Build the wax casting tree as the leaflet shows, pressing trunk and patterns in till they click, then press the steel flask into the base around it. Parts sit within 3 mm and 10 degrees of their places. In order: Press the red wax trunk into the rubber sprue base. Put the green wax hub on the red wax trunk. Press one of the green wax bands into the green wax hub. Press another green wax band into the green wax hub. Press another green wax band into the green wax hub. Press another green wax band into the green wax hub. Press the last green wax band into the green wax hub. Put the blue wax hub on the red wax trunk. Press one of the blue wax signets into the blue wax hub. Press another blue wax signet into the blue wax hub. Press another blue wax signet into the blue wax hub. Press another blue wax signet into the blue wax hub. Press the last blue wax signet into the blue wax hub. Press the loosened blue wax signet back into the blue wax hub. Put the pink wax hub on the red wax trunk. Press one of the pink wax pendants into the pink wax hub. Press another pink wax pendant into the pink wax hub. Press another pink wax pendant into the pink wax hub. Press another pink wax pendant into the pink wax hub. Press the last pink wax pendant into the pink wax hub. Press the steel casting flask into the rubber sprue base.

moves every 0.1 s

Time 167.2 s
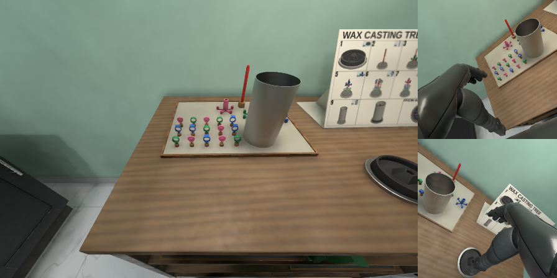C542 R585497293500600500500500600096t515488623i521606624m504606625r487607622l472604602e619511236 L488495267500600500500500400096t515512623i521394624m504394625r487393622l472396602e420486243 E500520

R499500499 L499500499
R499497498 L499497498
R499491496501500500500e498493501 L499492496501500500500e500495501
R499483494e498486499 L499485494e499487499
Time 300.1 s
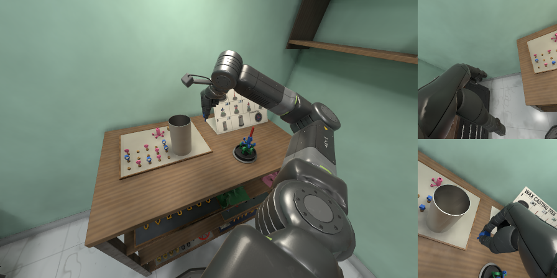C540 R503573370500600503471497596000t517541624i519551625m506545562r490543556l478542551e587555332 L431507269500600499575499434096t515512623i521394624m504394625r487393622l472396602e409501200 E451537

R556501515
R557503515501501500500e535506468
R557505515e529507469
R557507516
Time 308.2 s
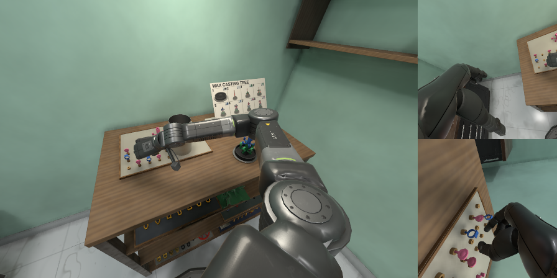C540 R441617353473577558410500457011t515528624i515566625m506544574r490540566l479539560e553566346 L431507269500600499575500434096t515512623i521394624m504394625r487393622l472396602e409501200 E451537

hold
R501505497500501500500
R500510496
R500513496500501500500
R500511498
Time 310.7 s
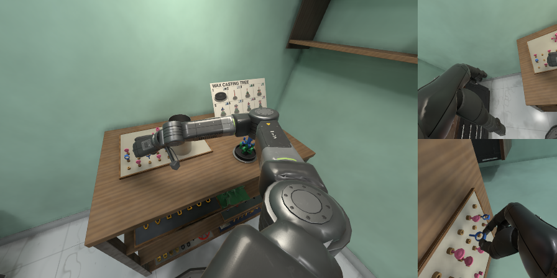C540 R441614353473577558409500458003t515533624i516557625m507544566r490540558l479540553e553566346 L431507269500600499575500434096t515512623i521394624m504394625r487393622l472396602e409501200 E451537

hold
R502495499m500501498r499501498l500501499
R504486499
R514477501
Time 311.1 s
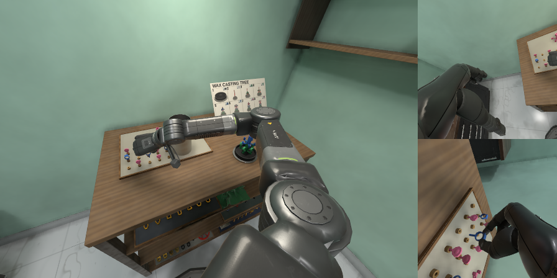C540 R442611353473577558409500458003t515533624i516557625m507545563r490541556l478541551e554565346 L431507269500600499575500434096t515512623i521394624m504394625r487393622l472396602e409501200 E451537

R528473503i501490497m500500499r500502499l500501499
R543475506
R551478506
R554483506499500500500
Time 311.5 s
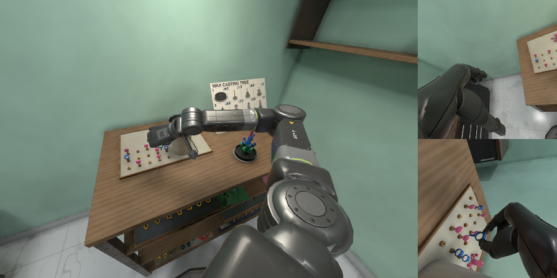C540 R459602356473577558409500458003t515534624i516558626m507545563r490543556l478542550e569560342 L431507269500600499575500434096t515512623i521394624m504394625r487393622l472396602e409501200 E451537

R555486505
R557488505
R557489504
R558490503499499500500
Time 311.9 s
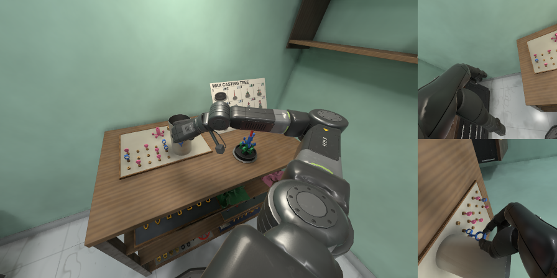C540 R481597358473577558409499458003t515534624i516558626m507545563r490543556l478542550e590557330 L431507269500600499575499434096t515512623i521394624m504394625r487393622l472396602e409501200 E451537

R558492503
R558493503e539501459
R558494502e534506458
R558494501
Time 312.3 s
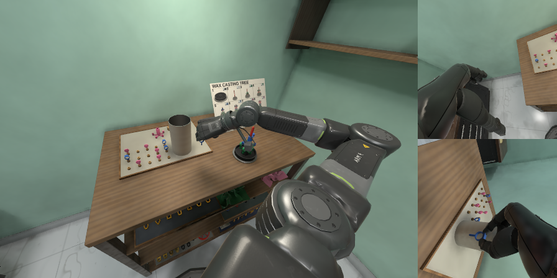C540 R503595359472577557410499457003t515534624i516558626m507545563r490543556l478542550e606558312 L431507269500600499575500434096t515512623i521394624m504394625r487393622l472396602e409501200 E451537

R559496501499500500500
R559497501
R559498501
R559498502499500499500
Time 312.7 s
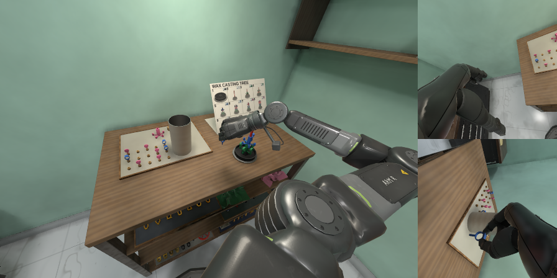C540 R523593360471577557410498457003t515534624i516558626m507545563r490543556l478542550e616561294 L431507269500600499575499434096t515512623i521394624m504394625r487393622l472396602e409501200 E451537

R559499502
R558499504
R558500507
R556502512499499499500
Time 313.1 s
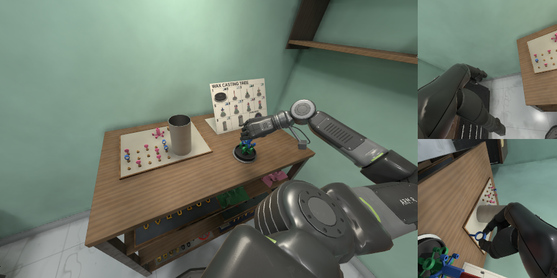C540 R548593362471578556410498457003t515534624i516558626m507545563r490543556l478542550e619565281 L431507269500600499575500434096t515512623i521394624m504394625r487393622l472396602e409501200 E451537

R554503519
R545505524499500500500
R532507527
R518510521
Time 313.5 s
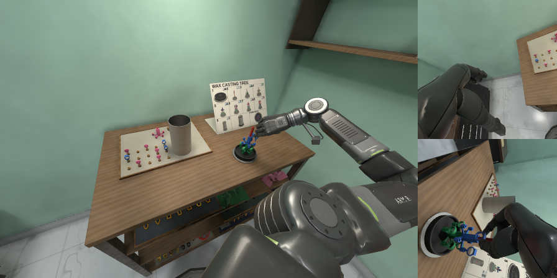C540 R563595370470578555410497457003t515534624i516558626m507545563r490543556l478542550e618567283 L431507269500600499575500434096t515512623i521394624m504394625r487393622l472396602e409501200 E451537

R508513511
R503512502
R501506499500500499500
hold
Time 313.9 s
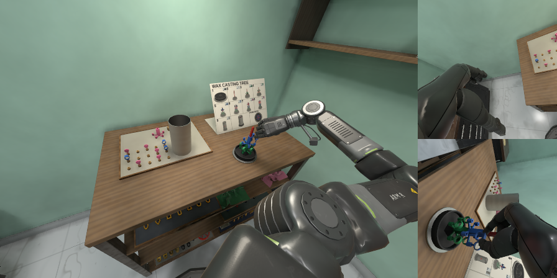C540 R565599373471579555410497456003t515534624i516558626m507545563r490543556l478542550e618568285 L431507269500600499575500434096t515512623i521394624m504394625r487393622l472396602e409501200 E451537

R500500499
hold
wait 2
R500501498500497500500
R500503498500494500500
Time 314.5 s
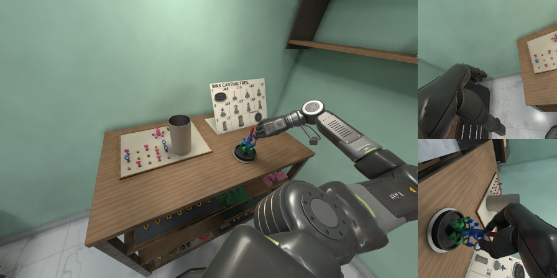C540 R565599373470579554411497455003t515534624i516558626m507545563r490543556l478542550e618567286 L431507269500600499575500434096t515512623i521394624m504394625r487393622l472396602e409501200 E451537

R500506498500494500500
R500508499
R500509498t500510497i502489496
R500508498
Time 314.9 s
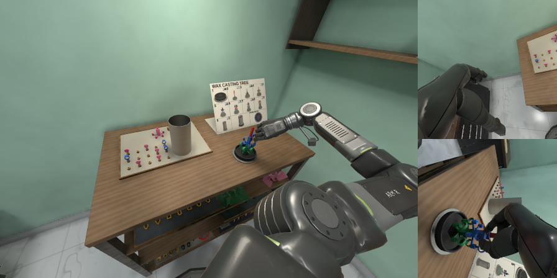C540 R565603373468579553413497451003t515534624i516558625m507545563r490543556l478542550e617568287 L431507269500600499575500434096t515512623i521394624m504394625r487393622l472396602e409501200 E451537

R500506498
R500503499
R500500499
R500497499
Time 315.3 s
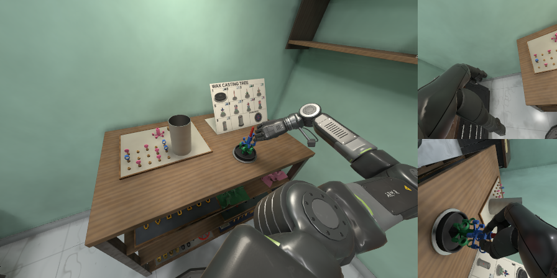C540 R565603373468579553413497451003t514533624i516558625m507545563r490543556l478542550e617569287 L431507269500600499575500434096t515512623i521394624m504394625r487393622l472396602e409501200 E451537

R500497499
hold
hold
Rt501508498i501492498
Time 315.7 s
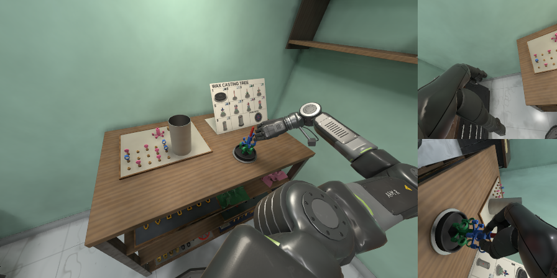C540 R565602373468579553413497451003t515533624i516558625m507545563r490543556l478542550e617568287 L431507269500600499575500434096t515512623i521394624m504394625r487393622l472396602e409501200 E451537

Rt500503499i500497499
Rt500499500i500501500
Rt500499500
Rt500498500i500502500
Rt500498500i500502500
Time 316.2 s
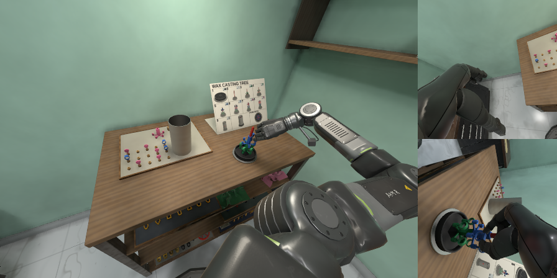C540 R565602373468579553413497451006t514531624i516560626m507545563r490543556l478542550e617568287 L431507269500600499575500434096t515512623i521394624m504394625r487393622l472396602e409501200 E451537

Rt500497500i500503500
Rt500499500i499504500m500499503r500498502l500499502
Rm500500504r500499504l500499503
Rm500499508r500497504l501498506
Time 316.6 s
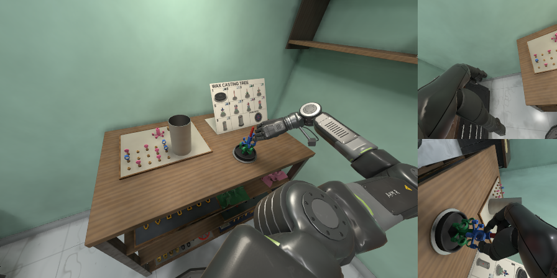C540 R565602373468579553413497451010t514530624i515564626m507545566r490542559l478541553e617568287 L431507269500600499575500434096t515512623i521394624m504394625r487393622l472396602e409501200 E451537

Rm500500505r500499506l501499503
R501499499t501500500m499501504r500500504
R501496499m499500502r500500504l500500502
R500489498500500499500m500500502
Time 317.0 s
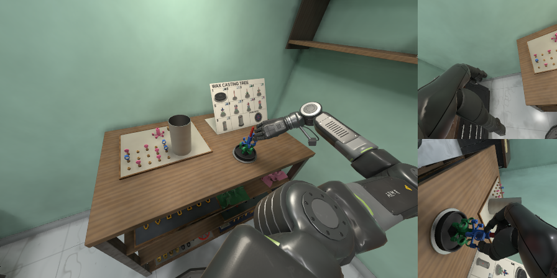C540 R565602373468579553413497451010t515530624i515564626m506544571r490540564l478540557e617568287 L431507269500600499575500434096t515512623i521394624m504394625r487393622l472396602e409501200 E451537

R496483495499500499500t500498500i500501499m500500502r500500502
R486481486497501498500m500500502l500500502
R474484477496501498500i500501500r500500501
R462488472495501497500m500499501
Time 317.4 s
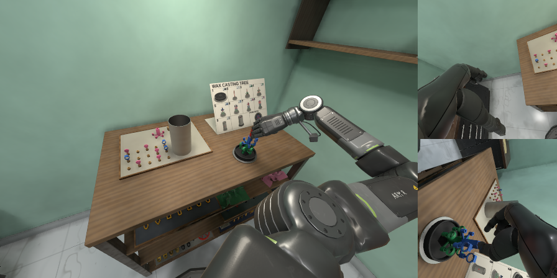C540 R560596369470581550412498452012t515528624i515565625m506544573r490540566l478540559e618565286 L431507269500600499575500434096t515512623i521394624m504394625r487393622l472396602e409501200 E451537

R453493471495500497500
R447496474494500497500l501499501e496491516
R444499478494500497500e493491525
R443500483493501497500
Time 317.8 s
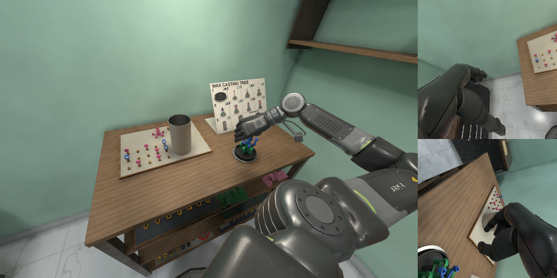C540 R541594359475586544412498452012t515528624i515565625m506544574r490540566l479539560e617562289 L431507269500600499575499434096t515512623i521394624m504394625r487393622l472396602e409501200 E451537

R442501486494501497500
R442502489494501497500
R442503490494500497500
R442504493494500497500
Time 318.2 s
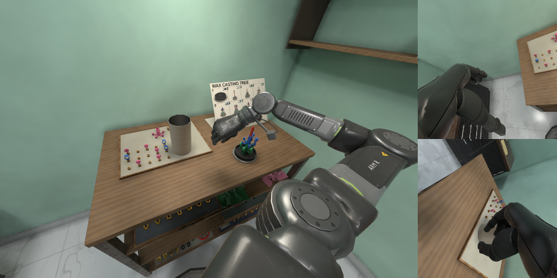C540 R518595354480591536411499454012t515528624i515565625m506544574r490540566l479539560e611557305 L431507269500600499575500434096t515512623i521394624m504394625r487393622l472396602e409501200 E451537

R441504495494500497500
R440505497494501497500
R441505498494501497500
R441505499494501497500
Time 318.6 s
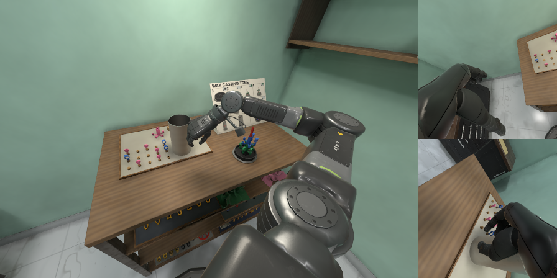C540 R492597353485595527411499454012t515528624i515565625m506544574r490540566l479539560e595556325 L431507269500600499575500434096t515512623i521394624m504394625r487393622l472396602e409501200 E451537

R442506500494501497500
R442507501494501497500
R442508501494501497500e438503533
R442508502495500497500
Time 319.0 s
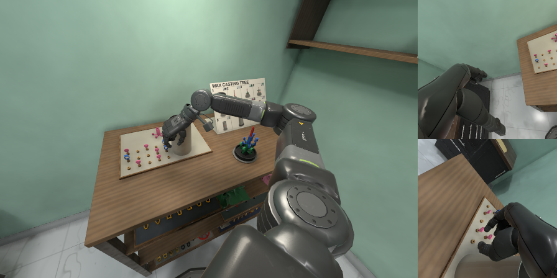C540 R472600353489598519410499455012t515528624i515565625m506544574r490540566l479539560e574558340 L431507269500600499575500434096t515512623i521394624m504394625r487393622l472396602e409501200 E451537

R442508503495500497500
R442509503495501497500
R443510502494501497500
R443511502494501497500
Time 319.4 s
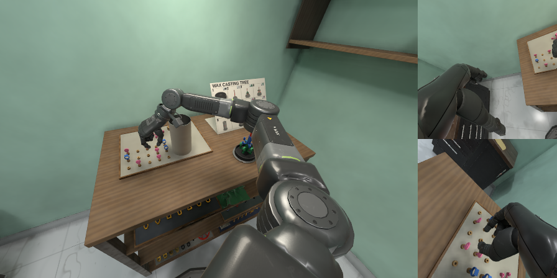C540 R447604355495599510410500456012t515528624i515565625m506544574r490540566l479539560e550560347 L431507269500600499575500434096t515512623i521394624m504394625r487393622l472396602e409501200 E451537

R442512502494501497500e429505501
R443514502495501497500e429505495
R445515501495501497500e429506489
R452516500496500498500
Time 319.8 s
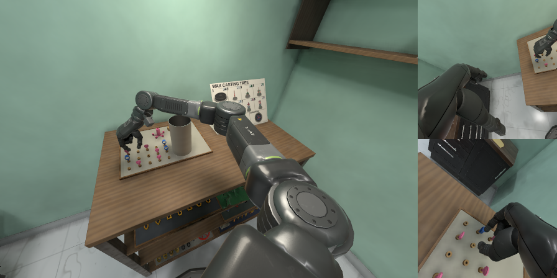C540 R425610356500600502410501457012t515528624i515565625m506544574r490540566l479539560e523562346 L431507269500600499575500434096t515512623i521394624m504394625r487393622l472396602e409501200 E451537

R461516499497500499500
R476515499
R490515499
R499510499
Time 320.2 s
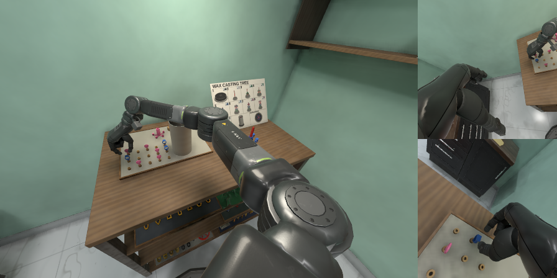C540 R416617356500600500410500457012t515528624i515565625m506544574r490540566l479539560e510565342 L431507269500600499575500434096t515512623i521394624m504394625r487393622l472396602e409501200 E451537

hold
hold
hold
R501505497500501500500
R501510497500502500500
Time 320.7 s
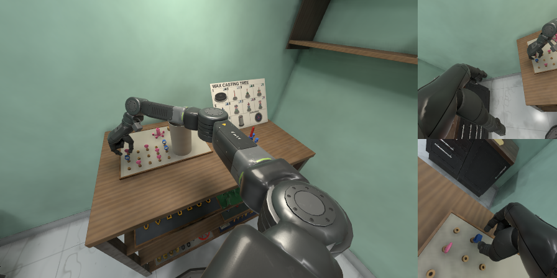C540 R416617356500600500410500457012t515528624i515565625m506544574r490540566l479539560e510566342 L431507269500600499575500434096t515512623i521394624m504394625r487393622l472396602e409501200 E451537

R501513497
R501511498
R501507497
hold
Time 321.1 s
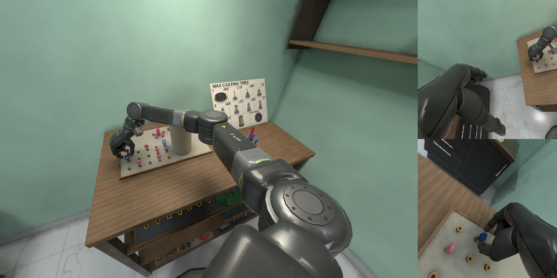C540 R416622355500600500409500459012t515528624i515565625m506544574r490540566l479539560e510568341 L431507269500600499575500434096t515512623i521394624m504394625r487393622l472396602e409501200 E451537

hold
Rt500502500i500497500
Rt500504500i500495500
Ri500495500
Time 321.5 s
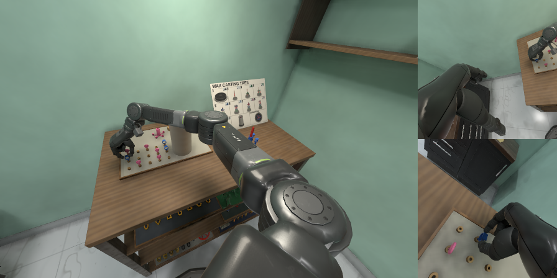C540 R416622355500600500409500459007t515530624i515562626m506543574r490540566l479539560e510568341 L431507269500600499575500434096t515512623i521394624m504394625r487393622l472396602e409501200 E451537

Rt500504500i501495500
Rt500503500i501495500
Rt500503500
Rt500502500i500497499
